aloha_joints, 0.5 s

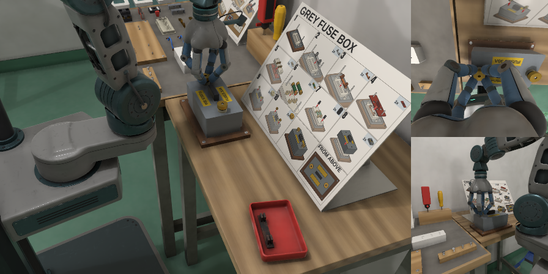R joints 10 -22 -20 126 1 74 154, 449 18 101, 0 0 -100, -80 -61 0, 19, tips 0 -19 156, 18 0 156, 0 19 156, -19 0 156. Torso joints 455. Base. Camera 29 -737 633, 37 66 -65, 87 -49 0
[0.169, -0.377, -0.346, 2.192, 0.012, 1.298, 2.687, 0.12, 0.000, -0.019, 0.156, 0.018, 0.000, 0.156, 0.000, 0.019, 0.156, -0.019, 0.000, 0.156, 0.455, 0.000, 0.000, 0.000]

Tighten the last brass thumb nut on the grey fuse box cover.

[0.299, -0.576, -0.318, 2.133, -0.009, 1.324, 2.055, 0.14, 0.000, -0.021, 0.156, 0.021, 0.000, 0.156, 0.000, 0.021, 0.156, -0.022, 0.000, 0.156, 0.455, 0.000, 0.000, 0.000]
